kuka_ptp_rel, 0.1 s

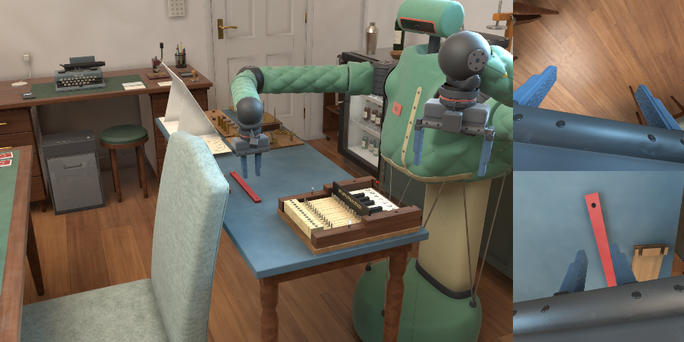R joints 91 23 -87 97 -89 93 -17, 761 53 896, -1 0 -100, 100 1 -1, 33. L joints 149 82 -122 91 97 -116 48, 597 751 1166, 0 0 -100, -64 77 0, 110. Torso joints 525. Camera 1269 1499 1557, -31 -86 -39, -94 35 -2

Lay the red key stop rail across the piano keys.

R: PTP_REL {A1 -0.37, A2 0.05, A3 -0.22, A4 -0.01, A5 -0.39, A6 -0.32, A7 -0.08}
